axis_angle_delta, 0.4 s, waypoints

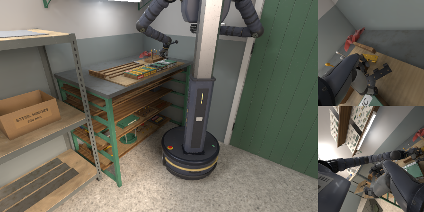R 235 -6 1221, -75 66 9, 66 75 -1, 45, tips 15 17 124, 21 77 125, 4 77 125, -12 78 122, -27 80 109. L 505 199 896, 2 -8 -100, -94 -33 0, 28, tips 16 -17 106, 16 -76 107, 6 -44 75, -10 -40 66, -21 -39 59. Base. Camera -1298 386 1314, 88 -6 -46, -7 -100 1

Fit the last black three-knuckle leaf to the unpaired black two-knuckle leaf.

right position: 0.0 0.0 0.0; gripper: 4.5; thumb: 0.0 -0.1 0.0; index: 0.0 0.1 0.0; middle: 0.0 0.0 0.0; ring: 0.0 0.0 0.0; little: 0.0 0.0 0.0
left position: 0.3 -1.2 -2.7; rotation: 0.56 -0.15 -0.81 0.1; gripper: 2.3; thumb: 0.1 -0.2 0.0; index: 0.0 0.1 0.0; middle: -0.1 0.0 0.0; ring: 0.0 0.0 0.0; little: 0.0 0.0 0.0
base: 0.0 0.0 0.0
